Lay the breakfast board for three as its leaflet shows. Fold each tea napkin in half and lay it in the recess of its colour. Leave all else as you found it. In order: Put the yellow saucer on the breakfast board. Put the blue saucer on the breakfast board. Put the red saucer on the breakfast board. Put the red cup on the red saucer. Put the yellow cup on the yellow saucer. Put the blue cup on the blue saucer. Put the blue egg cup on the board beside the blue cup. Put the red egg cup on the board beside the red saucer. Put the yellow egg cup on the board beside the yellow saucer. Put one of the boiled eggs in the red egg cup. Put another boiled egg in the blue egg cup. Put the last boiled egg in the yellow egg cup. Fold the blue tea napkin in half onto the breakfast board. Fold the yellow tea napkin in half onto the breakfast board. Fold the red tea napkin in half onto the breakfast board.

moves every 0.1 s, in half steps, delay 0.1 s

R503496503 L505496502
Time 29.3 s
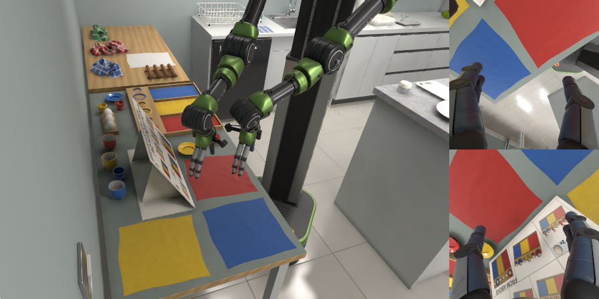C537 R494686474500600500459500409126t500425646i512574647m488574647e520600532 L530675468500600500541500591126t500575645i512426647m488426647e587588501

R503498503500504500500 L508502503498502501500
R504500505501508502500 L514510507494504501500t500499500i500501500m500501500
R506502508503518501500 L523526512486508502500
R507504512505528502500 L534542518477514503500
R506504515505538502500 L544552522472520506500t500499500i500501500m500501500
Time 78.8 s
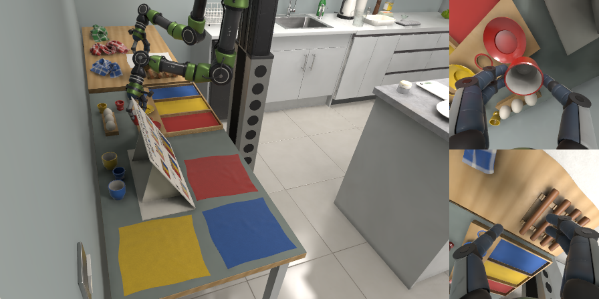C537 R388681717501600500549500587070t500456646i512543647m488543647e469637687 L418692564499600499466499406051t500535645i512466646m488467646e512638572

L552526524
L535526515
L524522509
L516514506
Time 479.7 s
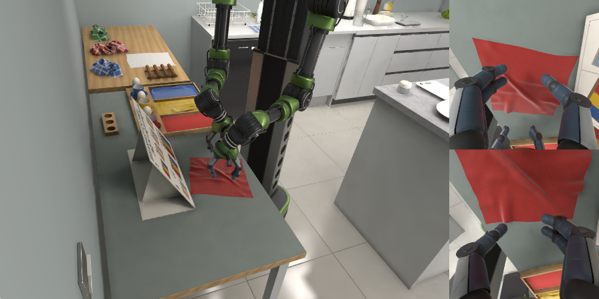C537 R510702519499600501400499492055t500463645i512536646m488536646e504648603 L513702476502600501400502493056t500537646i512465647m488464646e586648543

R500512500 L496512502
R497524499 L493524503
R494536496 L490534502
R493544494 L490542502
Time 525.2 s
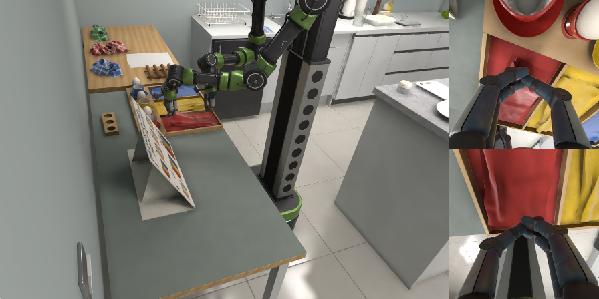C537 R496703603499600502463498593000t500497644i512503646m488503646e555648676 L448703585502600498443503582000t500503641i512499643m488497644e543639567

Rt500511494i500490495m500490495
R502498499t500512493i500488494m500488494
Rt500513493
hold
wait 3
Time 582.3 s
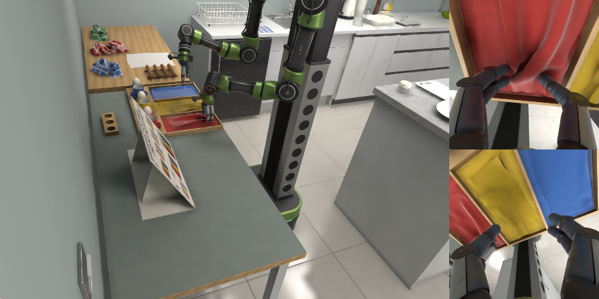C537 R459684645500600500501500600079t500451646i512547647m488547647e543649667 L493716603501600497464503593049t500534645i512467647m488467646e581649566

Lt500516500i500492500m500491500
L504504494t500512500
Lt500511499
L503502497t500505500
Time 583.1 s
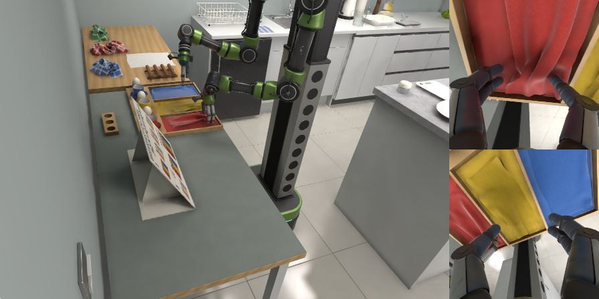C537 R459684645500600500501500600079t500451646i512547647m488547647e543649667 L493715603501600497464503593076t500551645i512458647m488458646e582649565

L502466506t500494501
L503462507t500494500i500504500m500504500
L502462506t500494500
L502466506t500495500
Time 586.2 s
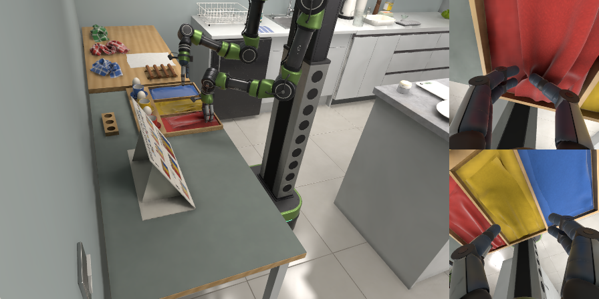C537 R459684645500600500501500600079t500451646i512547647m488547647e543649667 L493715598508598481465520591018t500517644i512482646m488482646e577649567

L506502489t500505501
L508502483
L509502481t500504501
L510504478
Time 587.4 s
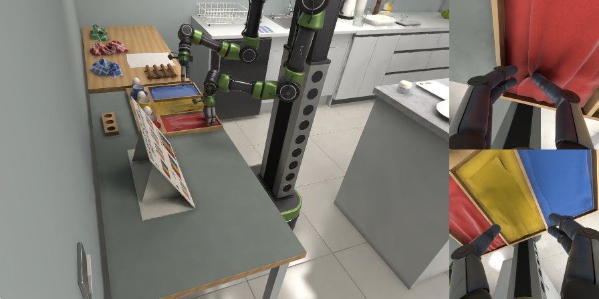C537 R459684645500600500501500600079t500451646i512547647m488547647e543649667 L496715592507598482465520592022t500521646i512481647m488481647e582649565

L505478496503500501500
L504466498509500505500t500505499i500493500m500494500
L498456501516500506500t500506499i500492500m500492500
L491450504518500507500t500504499i500494500m500494500
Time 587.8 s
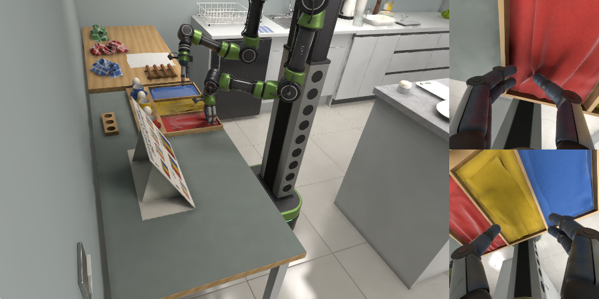C537 R459684645500600500501500600079t500451646i512547647m488547647e543649667 L496711591507599484465517592030t500525646i512477647m488478647e584649565

L481446512518500507500t500510500i500489500m500488500
L473446518518500505500t500505500i500494500m500494500
L465448526516500506500t500512500i500488500m500488500
L465458524512500503500i500491500m500491500
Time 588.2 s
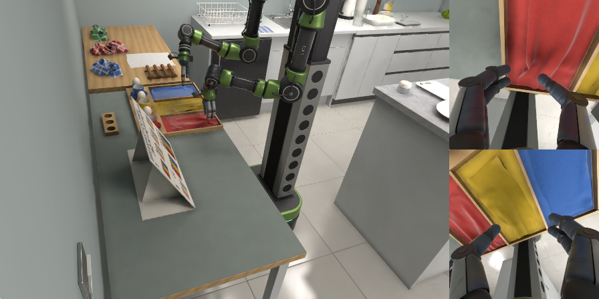C537 R459684645500600500501500600079t500451646i512547647m488547647e543649667 L493703593503600495464506593048t500533646i512468647m488468647e582649565

hold
L490488507503500501500
hold
hold
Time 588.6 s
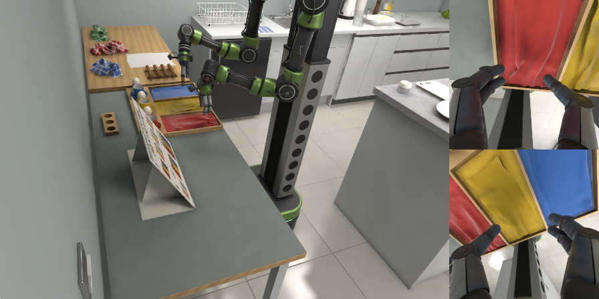C537 R459684645500600500501500600079t500451646i512547647m488547647e543649667 L489698596502600499464502593064t500541646i512460647m488460647e579649566

hold
L512508512501504502500t500498500i500502500m500502500
L519516524503508501500t500496500i500503500m500503500
L526524535503512501500t500497500
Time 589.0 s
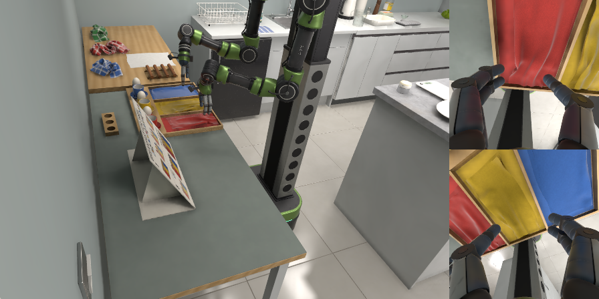C537 R459684645500600500501500600079t500451646i512547647m488547647e543649667 L490699597501600499466501594062t500540646i512461647m488461647e580649565

L527524536503512501500t500494499i500505499m500505499
L527526536503512501500t500486497i500511498m500511498
L526528535503512501500t500495500i500505500m500505500
L523528534503512501500t500497500i500503500m500503500
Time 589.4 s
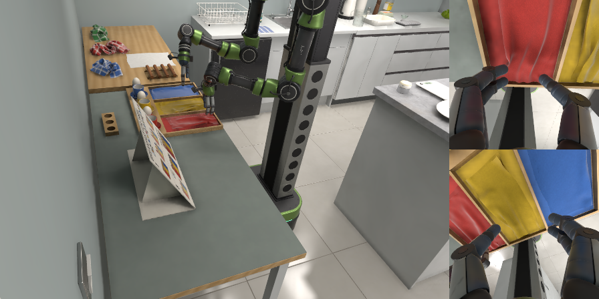C537 R459684645500600500501500600079t500451646i512547647m488547647e543649667 L494704603500600500472500596043t500529644i512469646m488469646e582649565

L522528530503512501500t500496500i500505500m500505500
L521528528503512501500t500500501i500501500m500501500
L519528524503512501500t500497500i500503500m500503500
L514524518t500503501i500498501m500499501
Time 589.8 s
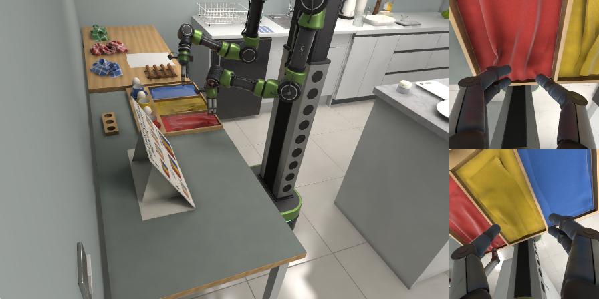C537 R459684645500600500501500600079t500451646i512547647m488547647e543649667 L497709608500600501479499598041t500529645i512471646m488471646e583649565

L511524510503504501500
L506522504503502501500
L503520501
L502518499
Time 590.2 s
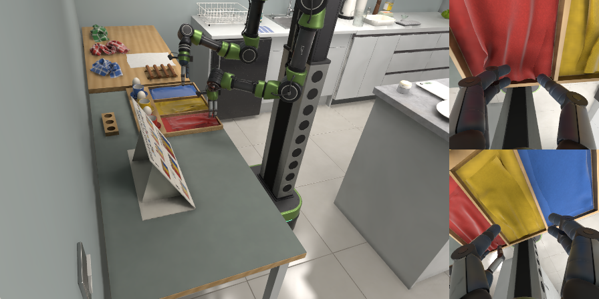C537 R459684645500600500501500600079t500451646i512547647m488547647e543649667 L498713610500600502481498598044t500531646i512470647m488470647e584649565

L500514500
L502512499
L502510499
hold
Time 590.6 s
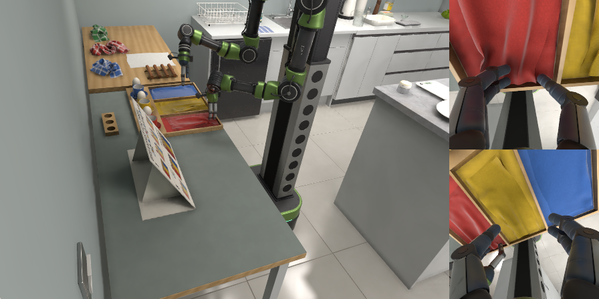C537 R459684645500600500501500600079t500451646i512547647m488547647e543649667 L498715610500600502481497598044t500531646i512470647m488470647e583649565

hold
hold
L503500501
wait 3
L502500499502500499500
L501500497504500500500t500499500i500501500m500501500
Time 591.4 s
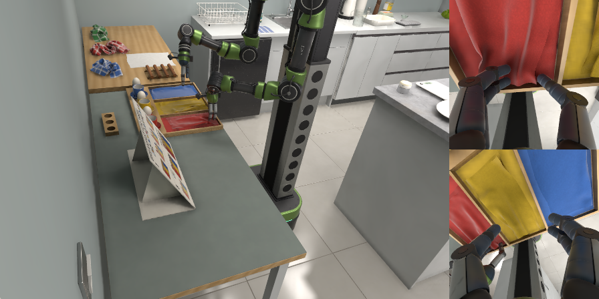C537 R459684645500600500501500600079t500451646i512547647m488547647e543649667 L498715610500600503481497598044t500531646i512470647m488470647e583649565

L503500497t500496499i500504499m500503499
L502500495t500497500i500504500m500504500
L504500494t500496499i500503499m500504499
L504500494503500501500t500489497i500509498m500509498
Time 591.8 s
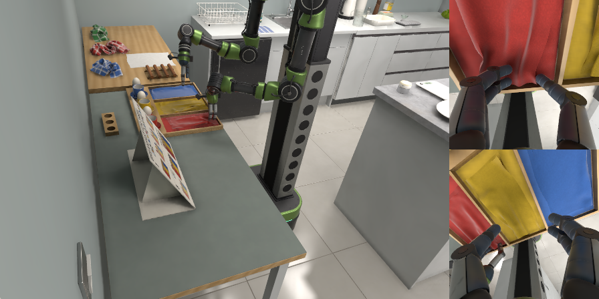C537 R459684645500600500501500600079t500451646i512547647m488547647e543649667 L498715609500600504481496598037t500528645i512473646m488473646e584649565

L504500494t500480493i500516496m500516496
L502500495t500477492i500518495m500518495
L502500495i500514496m500514496
L504500494t500493499i500508499m500508499
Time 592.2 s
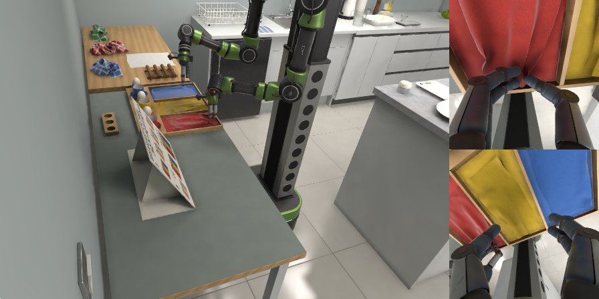C537 R459684645500600500501500600079t500451646i512547647m488547647e543649667 L498716608499600506481494598000t500505638i512490642m488491642e584649565

L504498494502500499500t500501503i500502501m500501501
L503498492503500501500t500505504i500498502m500498502
L503498492t500506504i500496502m500496502
L503500492503500501500t500508504i500494503m500494503
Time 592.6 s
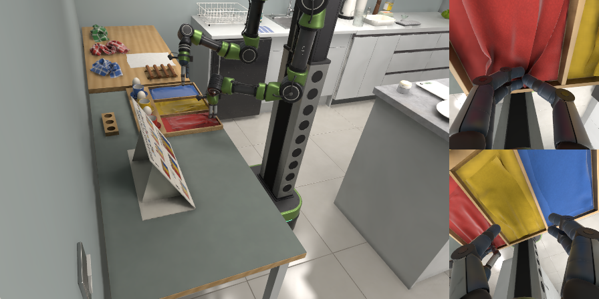C537 R459684645500600500501500600079t500451646i512547647m488547647e543649667 L498716607499600507481493598000t500508641i512491643m488491643e585649565

L504498494t500509504i500493503m500493503
L504498494503500501500
L504498494503500501500t500500501i500500501m500500501
L504500494503500501500t500492497i500506498m500506498
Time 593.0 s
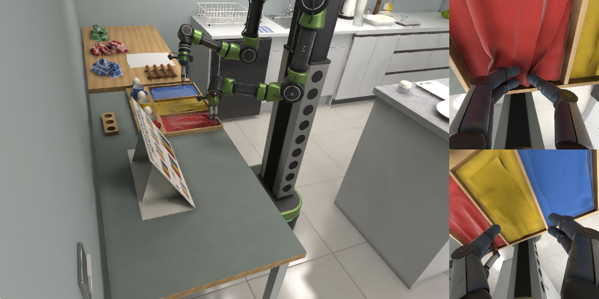C537 R459684645500600500501500600079t500451646i512547647m488547647e543649667 L499715606499600508481492598013t500515645i512485646m488485646e586649564

L501500493t500484493i500512495m500512495
L501500493t500479489i500517493m500517493
L501500493i500514494
L504500494i500510496m500512495
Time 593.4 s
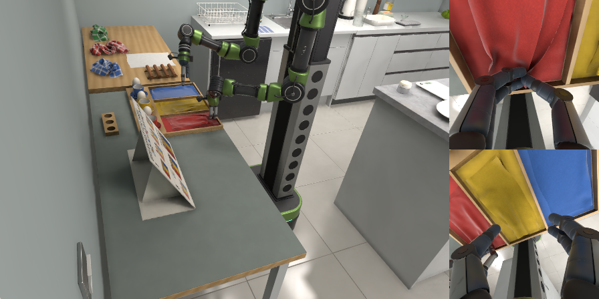C537 R459684645500600500501500600079t500451646i512547647m488547647e543649667 L499716605499600509481491598000t500502639i512496642m488493644e586649564

L504500494t500489495m500513495
L504498494i500509497
Li500509496
Lt500488494i500510496m500513494
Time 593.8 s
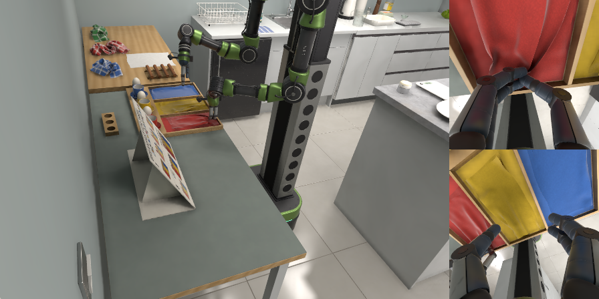C537 R459684645500600500501500600079t500451646i512547647m488547647e543649667 L499716604499600509481491598000t500501640i512496643m488495644e587649564

L502500499i500511495
hold
Li500512495m500512495
Lt500488493
Lt500487493m500512494
hold
Li500512494m500512494
L501500502t500489494i500510495m500510495
L502500504496500500500t500497499i500503498m500503498
L501498506493500499500t500509504i500493502m500493502
L501498506491500499500t500513505i500490503m500490503
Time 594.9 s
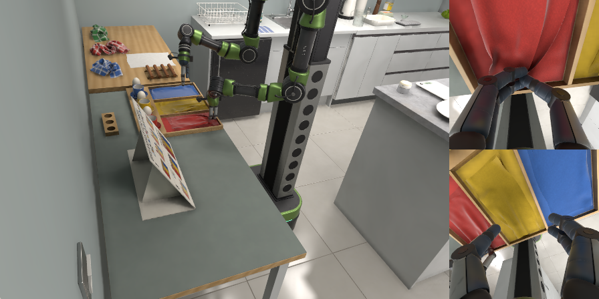C537 R459684645500600500501500600079t500451646i512547647m488547647e543649667 L499715604499600508481492598000t500501641i512496644m488496644e586649564

L499500507490500498500t500517505i500489503m500489502
L499500507490500498500t500515503
L499500507490500498500t500508501
L502502504490500498500t500501500i500498500
